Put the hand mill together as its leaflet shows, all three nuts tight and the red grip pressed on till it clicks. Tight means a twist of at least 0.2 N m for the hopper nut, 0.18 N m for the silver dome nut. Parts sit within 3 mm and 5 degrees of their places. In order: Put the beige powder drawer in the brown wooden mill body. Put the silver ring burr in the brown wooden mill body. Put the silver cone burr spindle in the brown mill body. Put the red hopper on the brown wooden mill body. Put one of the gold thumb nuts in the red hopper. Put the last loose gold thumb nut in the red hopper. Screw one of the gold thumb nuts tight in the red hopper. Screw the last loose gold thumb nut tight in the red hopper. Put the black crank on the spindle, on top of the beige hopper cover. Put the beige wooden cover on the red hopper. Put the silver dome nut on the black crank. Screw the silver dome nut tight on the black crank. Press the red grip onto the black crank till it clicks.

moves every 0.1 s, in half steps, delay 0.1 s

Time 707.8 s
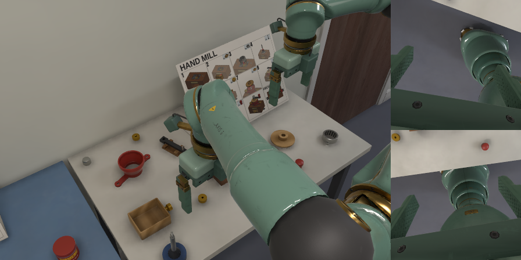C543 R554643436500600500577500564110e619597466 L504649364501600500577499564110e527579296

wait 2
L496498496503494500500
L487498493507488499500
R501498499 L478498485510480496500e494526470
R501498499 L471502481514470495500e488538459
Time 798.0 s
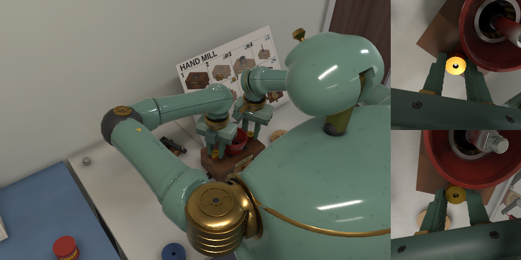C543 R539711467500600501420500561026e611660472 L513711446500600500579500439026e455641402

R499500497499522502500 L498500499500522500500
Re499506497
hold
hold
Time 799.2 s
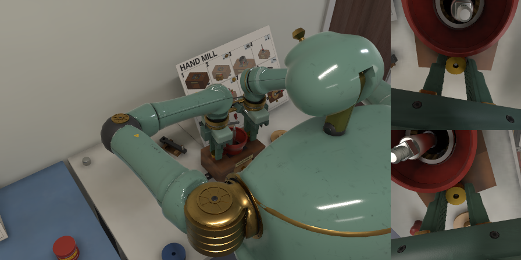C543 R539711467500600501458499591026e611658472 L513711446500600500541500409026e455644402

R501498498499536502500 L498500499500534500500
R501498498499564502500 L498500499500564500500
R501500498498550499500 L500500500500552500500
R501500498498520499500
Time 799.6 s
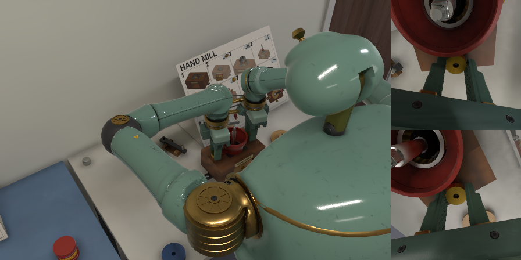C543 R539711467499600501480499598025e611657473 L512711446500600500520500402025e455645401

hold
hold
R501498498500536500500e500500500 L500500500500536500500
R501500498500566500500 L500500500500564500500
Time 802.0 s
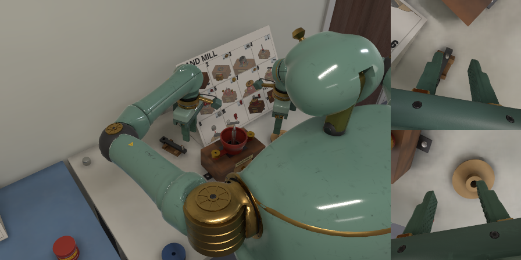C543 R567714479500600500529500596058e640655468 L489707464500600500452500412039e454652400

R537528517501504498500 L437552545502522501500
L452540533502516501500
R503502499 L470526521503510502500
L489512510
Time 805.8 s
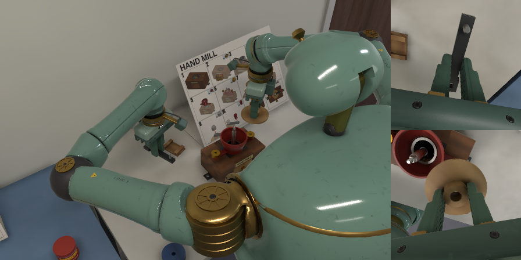C543 R539683464500600500534500594031e612635475 L469697437500600501439501421014e434647373

R430482461
R448492471e444498490
R473496482
hold
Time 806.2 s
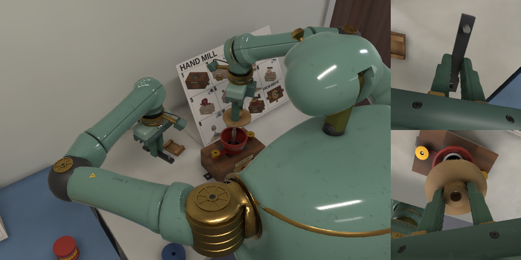C543 R525680457500600500535500594031e596630473 L469697437500600501439501421014e433646372

hold
R502500501
hold
hold
R500508500495502490500
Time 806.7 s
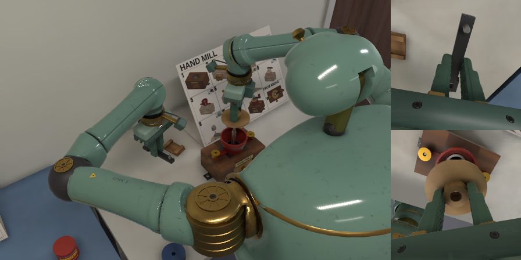C543 R525680457500600500535500594031e595631473 L469697437500600501439501421014e433646372

R497520501492502480500
R494526501490500475500
R494524501492500476500
R494522501494500480500
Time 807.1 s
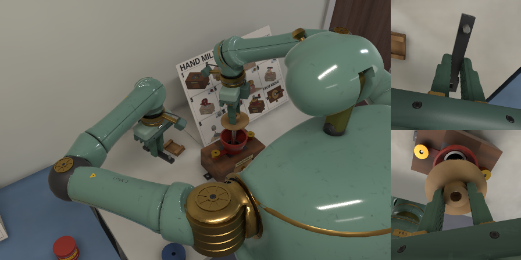C543 R524684457514599494536501593031e587631470 L469697437500600501439501421014e433646372

R497522501495500485500
R498522499
R500520500500500500500
R500518500505500510500
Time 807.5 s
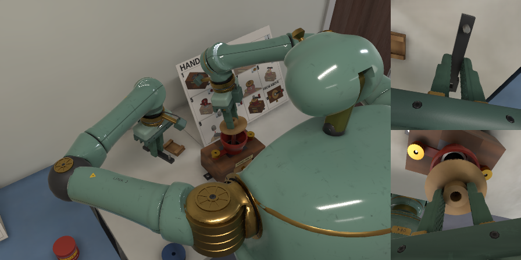C543 R523689457523597491536500593031e583632469 L469697437500600501439501421014e433646372

R503518499507500519500
R507518497510500525500
R509514497510500528500
R507508497506500520500
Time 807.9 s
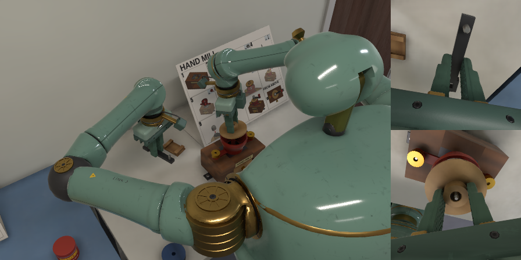C543 R524693457509600497536500593031e592638472 L469697437500600501439501421014e433646372

hold
hold
hold
R501498498
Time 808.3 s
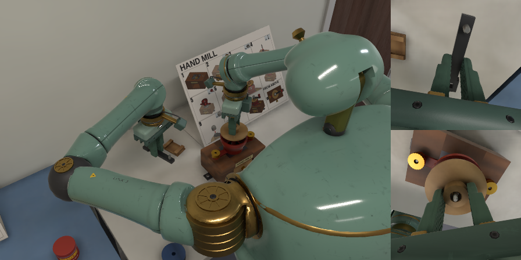C543 R524694457503600498536501593031e594640473 L469697437500600501439501421014e433646372

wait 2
R501498498
hold
R501498498
hold
R501500498502500501500
R501510498502500504500
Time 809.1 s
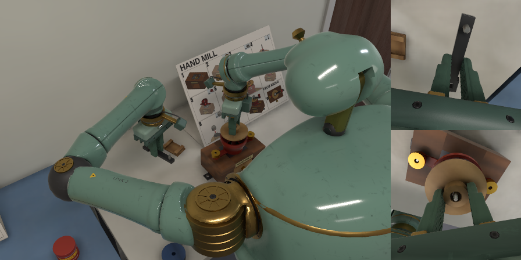C543 R525694457503600499536500593031e594639473 L469697437500600501439501421014e433646372

R501520498501500506500
R501524498
R500522500501500503500
R500514500502500501500
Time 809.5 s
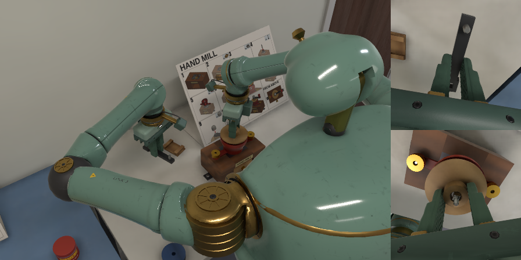C543 R525698457500600499535501594031e595643473 L469697437500600501439501421014e433646372

hold
hold
R501502498500500500515
hold
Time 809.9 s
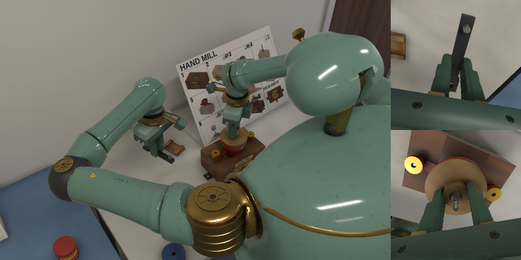C543 R524699457500600500535500594031e595644473 L469697437500600501439501421014e433646372

hold
hold
R501486498
R500464500e497482501
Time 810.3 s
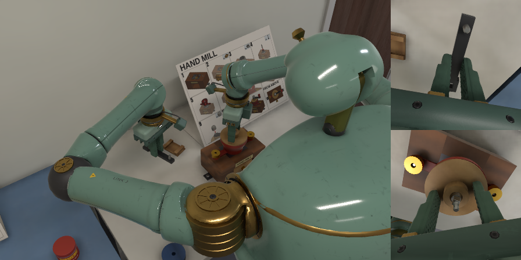C543 R525699457500600500535500594046e595643473 L469697437500600501439501421014e433646372

R509442504 L512494503500494500500
R522426510 L531488511500482500500
R547434523 L560478522500468500500
R574466537 L583470530500456500500
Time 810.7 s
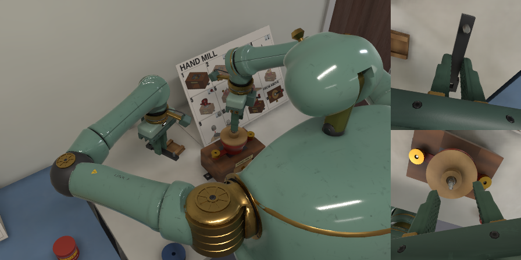C543 R529685459499600500535500593046e600635474 L475695439500600501450501414014e435644377

R595492545 L600466537498448499500
R600502548e602512502 L604464539498446499500
R600504548e599516495 L604464539500444500500
R598506547e596514489 L604468539503444499500
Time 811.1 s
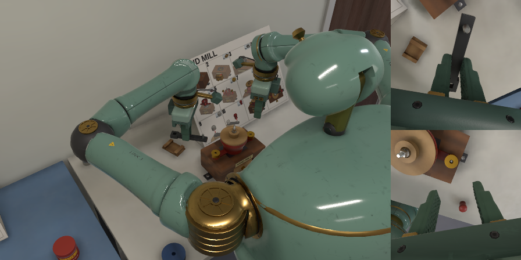C543 R546685468499600500535501594046e616635475 L494689446500600500481500402014e443637389

R598506547e597512482 L604476539501442498500
R599504550e592510476 L605480540501442498500
R597504549e585510472 L607486541501442498500
R597504549e581510467 L608492540503442499500
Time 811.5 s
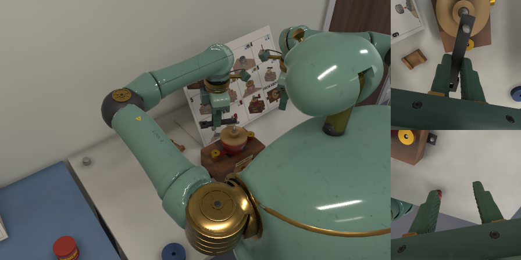C543 R567686478499600499535501594046e636638471 L515684454500600500522500403014e458628404

R587504542 L594496535503448499500
R569504533 L575496528503460499500
R542502520 L546498518501474498500
R517500507 L519498508501488498500
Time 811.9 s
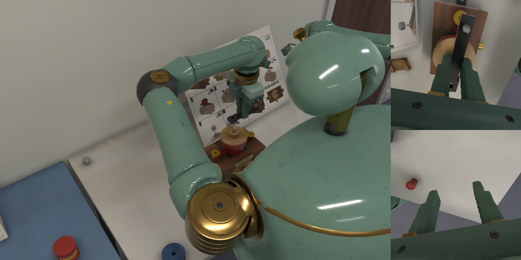C543 R584687487499600499535501593046e651640465 L534683461500600501553501415014e476623413

R503498499501500498500
hold
hold
hold
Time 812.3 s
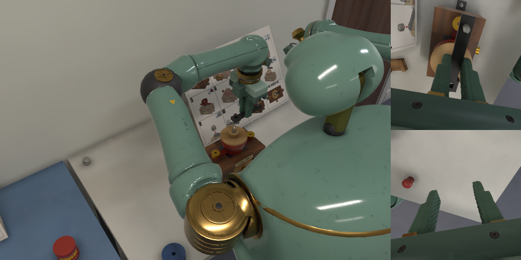C543 R585687487500600500535500594046e653640464 L535683461500600501556501417014e478622414

hold
R497500501
L498498499
hold
hold
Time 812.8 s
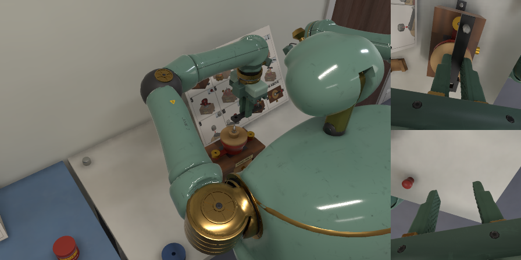C543 R584687487500600500535500594046e652640464 L535683461500600501556501417014e478622414

hold
L498508499497498501500
L497518498493498500500
L497524498492500502500
L499524497492500502500
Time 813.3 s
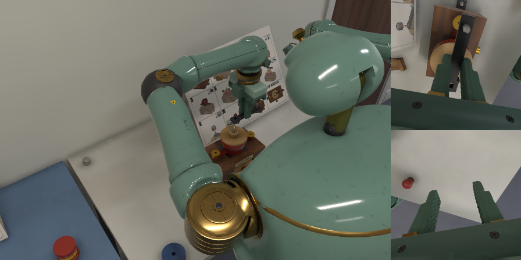C543 R584687487500600500535500594046e652640464 L534686461500600498556498417014e479624415

L501524498489500502500
L500522500489500502500
L500520500492500502500
L500518500494500501500
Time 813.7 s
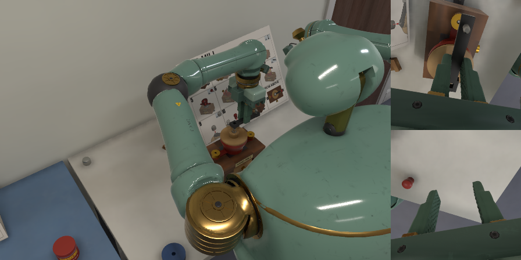C543 R584687487500600500535500594046e652640464 L534691461498599490556493418014e482628416

L500512500500500500500
L500510500507500500500
L499510497516500498500
L499510497519500496500
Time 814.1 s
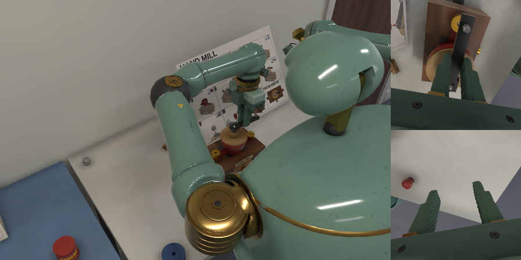C543 R584687487500600500535500594046e652640464 L534694462498600491556494418014e482629416

L499506497515500495500
hold
hold
hold
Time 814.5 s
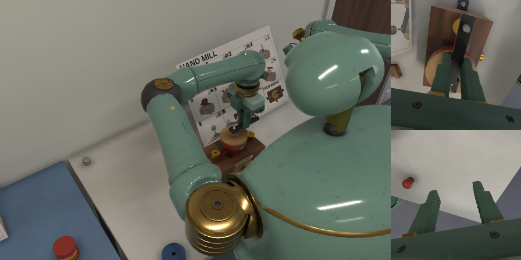C543 R584687487500600500535500594046e652640464 L534695461500600501556500417014e477629415

L500504500500500500515
L500504500500500500514
hold
hold
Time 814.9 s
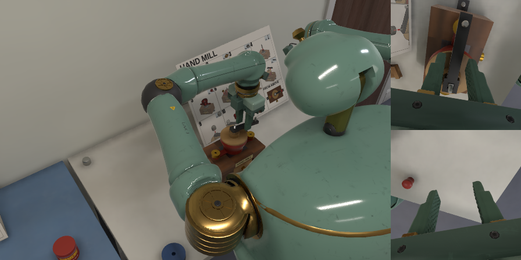C543 R584687487500600500535500594046e652640464 L534695461500600500556500417029e478630415

L499484497
L499462497
L482448498501496498500
L450446496502490497500
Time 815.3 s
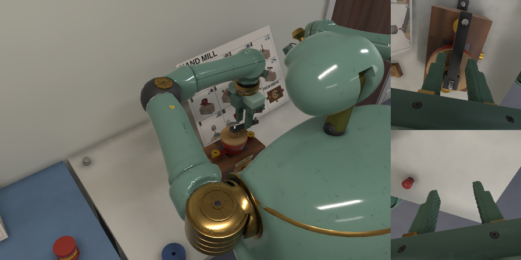C543 R584687487500600500535500594046e652640464 L534692461500600500556500417028e477627415

L418462494503484495504
L397486493503478495500
L390508493503476495500
L390520493504476493500
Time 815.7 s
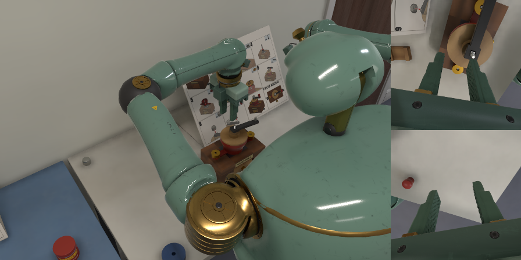C543 R584687487500600500535500594046e652640464 L519684461503600503565500424032e465623408

L390528493506478494504
L390532493505478496500
L390536493505478496503
L392536494505478496500
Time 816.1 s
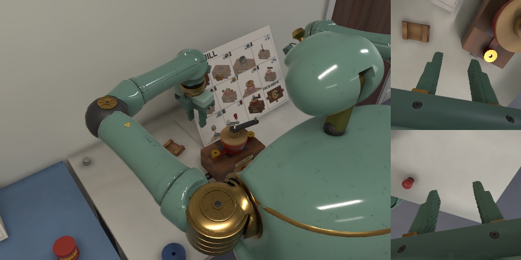C543 R584687487500600500535500594046e652640464 L493691460507599508578500438039e446630393

L392536494507478497500
L392536494507478497500e462522449
L392536494507478497504
L392536494507478497500
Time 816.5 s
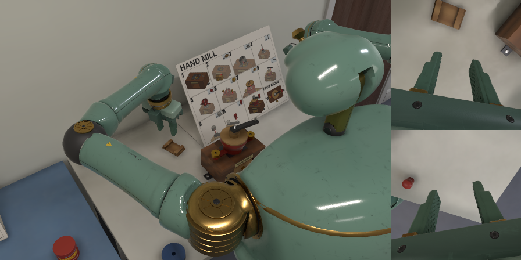C543 R584687487500600500535500594046e652640464 L470699459508599513587500451043e438636382

L392536494507476497500
L392536494507476497500
L391534495507478500504
L389534494507478500500
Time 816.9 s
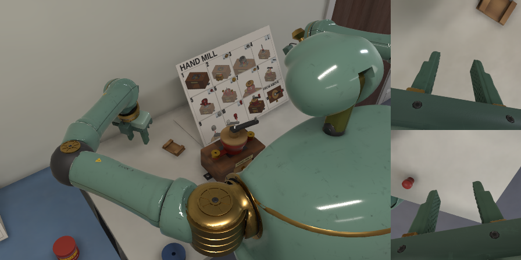C543 R584687487500600500535500594046e652640464 L450706458508598518593499464043e434641376

L391534495508478498503
L389536494508478498500
L391534495509478501500
L391534495509476501500
